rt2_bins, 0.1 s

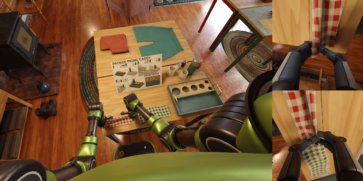R 388 -55 831, 19 -1 -98, 98 -4 19, 0, tips 0 -6 143, 12 7 145, -12 6 146. L 384 169 830, 19 -1 -98, -98 5 -19, 0, tips 0 6 143, 12 -7 145, -12 -7 145. Base. Camera 96 -14 1814, 45 -11 -89, -23 -97 0

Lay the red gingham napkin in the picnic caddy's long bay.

0 124 128 137 128 118 128 255 128 128 128 128 128 128 128 128 128 124 129 137 128 119 128 255 128 128 128 128 128 128 128 128 128 128 128 128
